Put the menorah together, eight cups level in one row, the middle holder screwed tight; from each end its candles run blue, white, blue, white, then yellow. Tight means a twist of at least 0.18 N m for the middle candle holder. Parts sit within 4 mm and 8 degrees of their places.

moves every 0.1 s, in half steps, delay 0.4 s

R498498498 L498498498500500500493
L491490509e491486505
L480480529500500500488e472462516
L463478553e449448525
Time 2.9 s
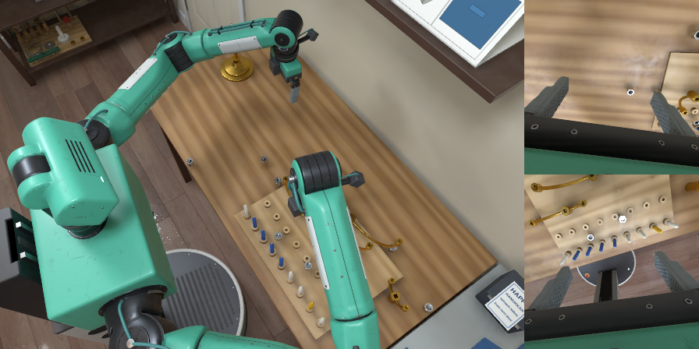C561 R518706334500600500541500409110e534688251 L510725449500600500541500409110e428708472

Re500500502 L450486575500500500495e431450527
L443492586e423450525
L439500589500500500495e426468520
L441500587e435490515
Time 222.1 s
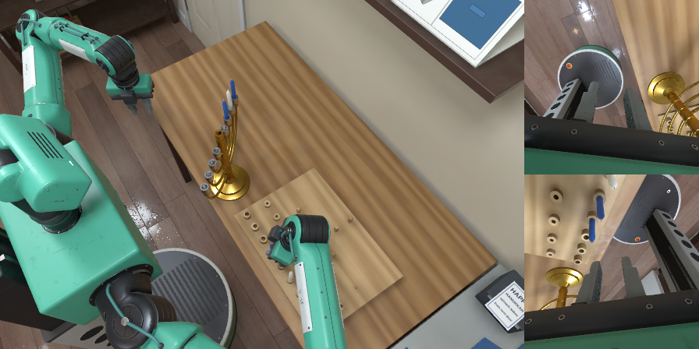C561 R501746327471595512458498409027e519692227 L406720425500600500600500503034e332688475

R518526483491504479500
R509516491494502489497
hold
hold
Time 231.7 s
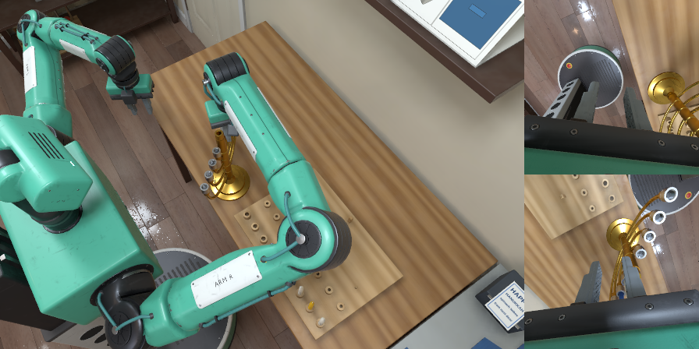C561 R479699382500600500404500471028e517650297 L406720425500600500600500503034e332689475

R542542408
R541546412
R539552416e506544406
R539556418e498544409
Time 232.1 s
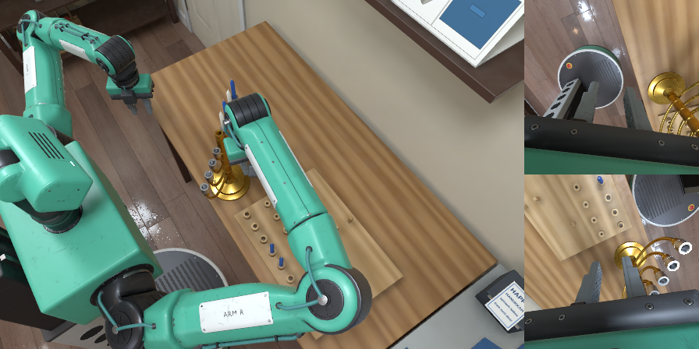C561 R491709359499600500404499471028e523658275 L406720425500600500600500503034e332689475

R540558420500500498500
R540560420
R536562425
R535564427
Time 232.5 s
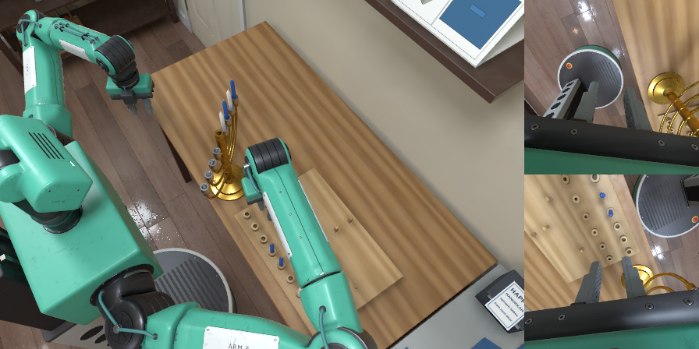C561 R499719343499600500404499471028e524668254 L406720425500600500600500503034e332689475

R533564429
R533566429e468542426
R533570429
R531570433500500500500
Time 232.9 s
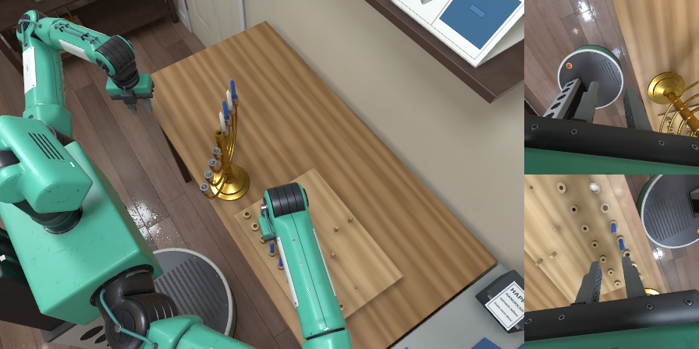C561 R507733327500600500404500471028e521681235 L406720425500600500600500503034e332689475

R523560448
R516546468
R506524485
hold
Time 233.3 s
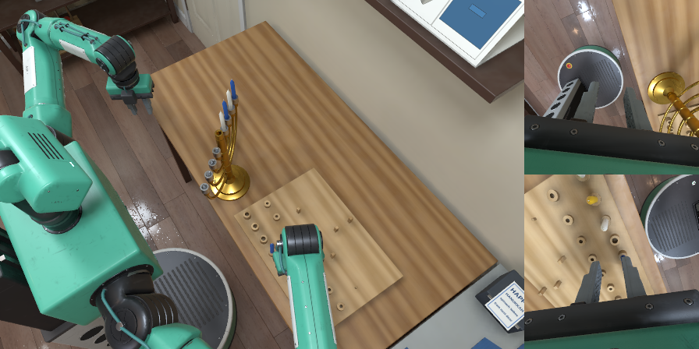C561 R515749312500600500404500471028e513691219 L406720425500600500600500503034e332689475

R498498500
hold
hold
hold
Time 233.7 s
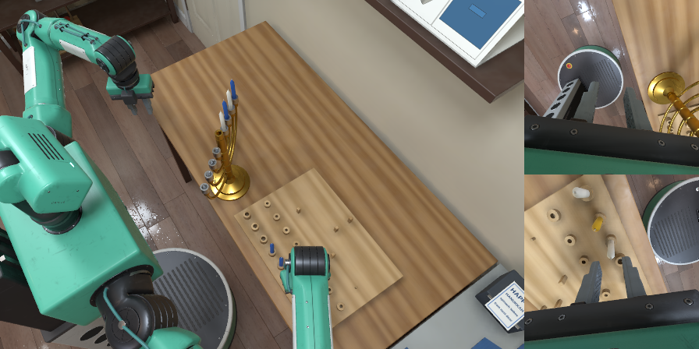C561 R517755307500600500404500471028e510694215 L406720425500600500600500503034e332689475

R498498500
hold
R498498500
R498498500
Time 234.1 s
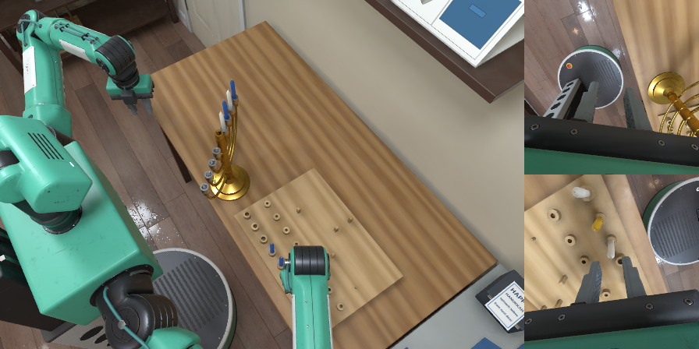C561 R517755307500600500404500471028e510694215 L406720425500600500600500503034e332689475

hold
hold
R498522500
R498546500
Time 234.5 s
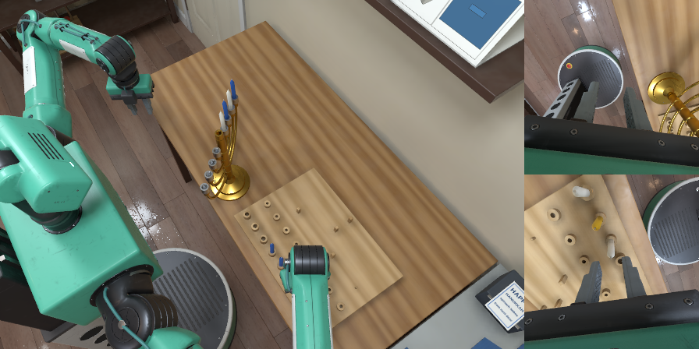C561 R517755308500600500404500471028e510694215 L406720425500600500600500503034e332689475

R498556498
R498552498
R498540498
R500526498
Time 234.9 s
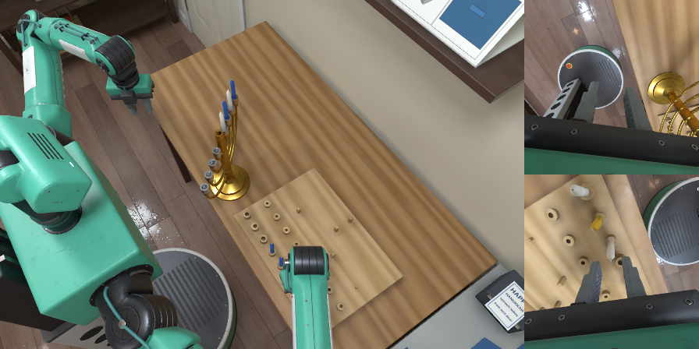C561 R517762308500600500404500471028e511695216 L406720425500600500600500503034e332689475

R500512498
hold
hold
R498498498500500500472
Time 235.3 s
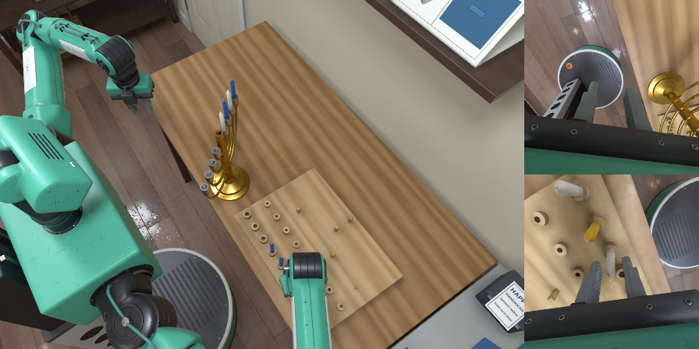C561 R517770308500600500404500471028e512697216 L406720425500600500600500503034e332689475

hold
hold
hold
hold
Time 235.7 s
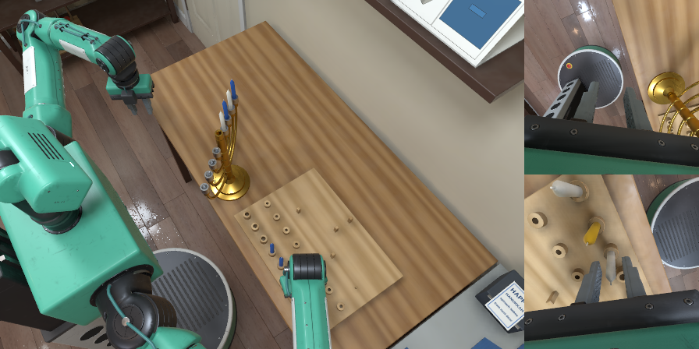C561 R517770308500600500404500471011e512698216 L406720425500600500600500503034e332689475

hold
R498478500
R498456502e500484502
R497444508
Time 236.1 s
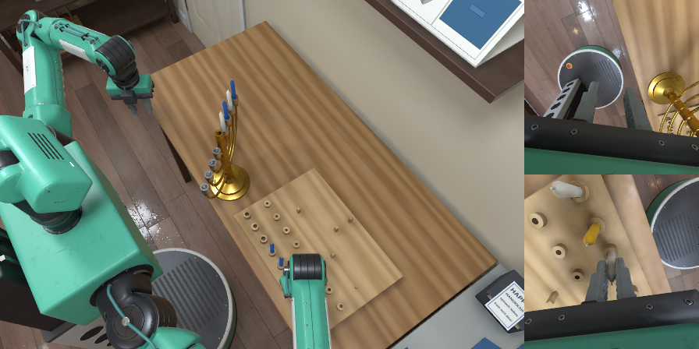C561 R517770308500600500404500471011e512698216 L406720425500600500600500503034e332689475

R494442519
R487438542
R480434565
R476438580e545456583
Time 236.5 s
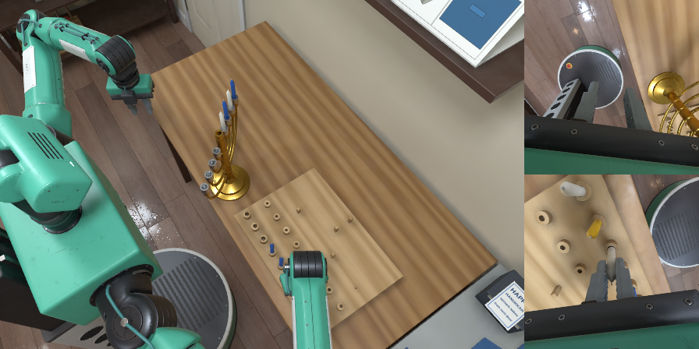C561 R517761309500600500404500471011e512695216 L406720424500600500600500503034e332689475

R477444586e543452593
R475446588e539456594
R471448587e531456599
R467450583
